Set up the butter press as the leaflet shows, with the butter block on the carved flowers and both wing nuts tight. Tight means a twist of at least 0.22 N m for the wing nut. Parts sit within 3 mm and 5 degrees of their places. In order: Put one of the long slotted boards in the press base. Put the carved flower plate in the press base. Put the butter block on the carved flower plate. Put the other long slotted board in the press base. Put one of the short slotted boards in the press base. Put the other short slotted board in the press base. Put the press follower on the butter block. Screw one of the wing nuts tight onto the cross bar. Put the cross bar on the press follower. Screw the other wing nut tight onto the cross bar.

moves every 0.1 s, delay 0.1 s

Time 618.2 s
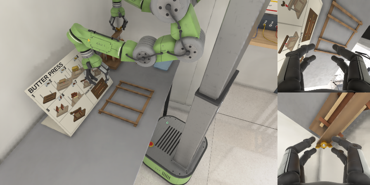C546 R464658560500600499413500450043t519471646i518529646m482529647r482470646e530602519 L452660428526596489597474497046t518530646i518469647m482469646r482531646e508605412

R501498499500445500500
R502499499500445500500
R502500500500445500500
R501500500500445500500
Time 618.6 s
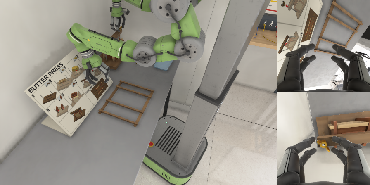C546 R464658559500600500476500403043t519471646i518529646m482529647r482470646e531601519 L451660428526596489597474497046t518530646i518469647m482469646r482531646e508605412

R501498500500445500500
R502498500500448500500
R502499500500467500500
R502500500500488500500
